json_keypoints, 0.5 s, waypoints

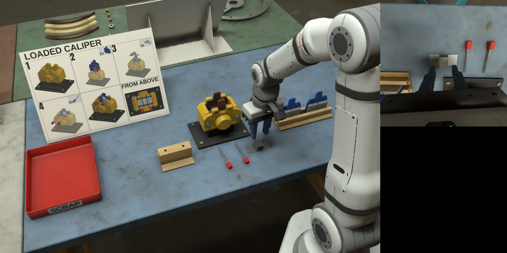R 331 -277 886, 0 0 -100, 64 77 0, 34. Base. Camera 162 482 1661, 34 -63 -70, -90 -44 -4
{"arm": {"points": [331.0, -276.9, 1005.8, 313.6, -297.7, 885.9, 347.9, -256.5, 885.8]}, "base": [0.0, 0.0, 0.000]}

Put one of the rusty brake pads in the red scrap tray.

{"arm": {"points": [353.2, -276.9, 1106.0, 353.4, -297.2, 986.1, 353.4, -257.6, 985.9]}, "base": [-0.1, 0.0, 0.000]}
